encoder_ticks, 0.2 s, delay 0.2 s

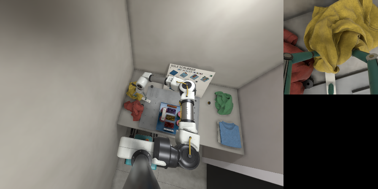R joints 86 8 -114 77 -89 58 -58, 508 120 823, 5 13 -99, 61 -79 -7, 83, tips 0 -28 200, 24 14 199, -75 44 199. Torso joints 415. Base. Camera 45 6 1916, 40 7 -92, 16 -99 0
3029,2144,755,2923,1031,2703,1383,83,0,-28,200,24,14,199,-75,44,199,415,0,0,2048

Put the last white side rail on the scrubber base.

3030,2164,756,2946,1023,2690,1388,90,0,-29,200,25,15,199,-80,47,199,415,0,0,2048
